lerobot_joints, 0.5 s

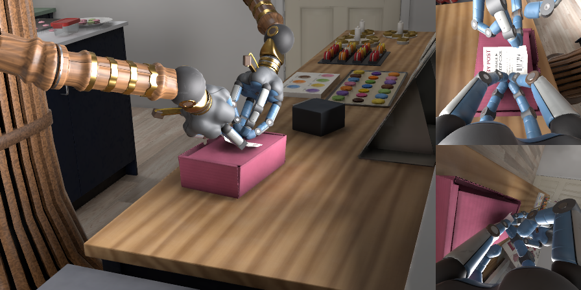R joints 49 72 -111 97 125 -42 -40, 619 -14 934, -11 81 -58, 53 54 65, 0, tips 0 -6 182, 34 0 132, -1 4 175, -34 0 133. L joints 45 81 -118 91 132 -42 53, 650 70 901, -12 -70 -70, -78 -38 50, 8, tips 0 14 179, 14 0 179, 0 -14 179, -14 0 179. Torso joints 413. Base. Camera 1202 -1338 1411, -38 86 -34, 92 39 -5
{"right_j1.pos": 49.2, "right_j2.pos": 72.2, "right_j3.pos": -110.8, "right_j4.pos": 96.8, "right_j5.pos": 124.9, "right_j6.pos": -42.3, "right_j7.pos": -39.9, "right_grip.pos": 0, "right_thumb_x.pos": 0.0, "right_thumb_y.pos": -5.9, "right_thumb_z.pos": 181.5, "right_index_x.pos": 34.4, "right_index_y.pos": 0.3, "right_index_z.pos": 132.3, "right_middle_x.pos": -0.8, "right_middle_y.pos": 4.4, "right_middle_z.pos": 174.8, "right_ring_x.pos": -34.0, "right_ring_y.pos": 0.0, "right_ring_z.pos": 132.5, "left_j1.pos": 44.7, "left_j2.pos": 80.8, "left_j3.pos": -117.8, "left_j4.pos": 90.7, "left_j5.pos": 131.5, "left_j6.pos": -42.2, "left_j7.pos": 52.6, "left_grip.pos": 4, "left_thumb_x.pos": 0.0, "left_thumb_y.pos": 14.1, "left_thumb_z.pos": 179.2, "left_index_x.pos": 13.9, "left_index_y.pos": 0.3, "left_index_z.pos": 178.8, "left_middle_x.pos": 0.2, "left_middle_y.pos": -13.7, "left_middle_z.pos": 179.1, "left_ring_x.pos": -13.7, "left_ring_y.pos": 0.2, "left_ring_z.pos": 178.6, "t1.pos": 412.7, "forward.pos": 0.0, "left.pos": 0.0, "turn_left.pos": 0.0}

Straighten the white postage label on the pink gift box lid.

{"right_j1.pos": 48.8, "right_j2.pos": 72.6, "right_j3.pos": -111.2, "right_j4.pos": 96.7, "right_j5.pos": 125.7, "right_j6.pos": -41.7, "right_j7.pos": -40.3, "right_grip.pos": 0, "right_thumb_x.pos": 0.0, "right_thumb_y.pos": 0.3, "right_thumb_z.pos": 178.7, "right_index_x.pos": 34.5, "right_index_y.pos": 0.3, "right_index_z.pos": 132.2, "right_middle_x.pos": 0.2, "right_middle_y.pos": -4.6, "right_middle_z.pos": 169.0, "right_ring_x.pos": -33.5, "right_ring_y.pos": -0.4, "right_ring_z.pos": 132.7, "left_j1.pos": 44.6, "left_j2.pos": 80.7, "left_j3.pos": -117.9, "left_j4.pos": 90.6, "left_j5.pos": 131.6, "left_j6.pos": -42.2, "left_j7.pos": 52.6, "left_grip.pos": 6, "left_thumb_x.pos": 0.0, "left_thumb_y.pos": 14.0, "left_thumb_z.pos": 179.2, "left_index_x.pos": 14.1, "left_index_y.pos": 0.2, "left_index_z.pos": 179.2, "left_middle_x.pos": -2.9, "left_middle_y.pos": -16.7, "left_middle_z.pos": 180.1, "left_ring_x.pos": -14.3, "left_ring_y.pos": -0.5, "left_ring_z.pos": 179.3, "t1.pos": 413.3, "forward.pos": -0.2, "left.pos": 0.0, "turn_left.pos": 0.0}
